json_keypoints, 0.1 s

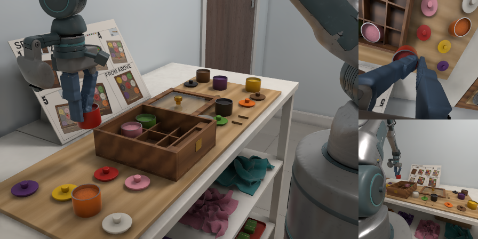R 511 415 945, -4 2 -100, -22 97 3, 5. Base. Camera -175 806 1270, 63 -66 -41, -72 -69 0
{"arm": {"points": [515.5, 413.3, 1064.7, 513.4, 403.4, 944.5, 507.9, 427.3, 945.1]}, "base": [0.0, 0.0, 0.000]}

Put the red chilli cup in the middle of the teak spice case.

{"arm": {"points": [499.1, 363.4, 1066.5, 491.6, 349.0, 947.2, 487.2, 368.5, 946.8]}, "base": [0.1, 0.0, 0.000]}
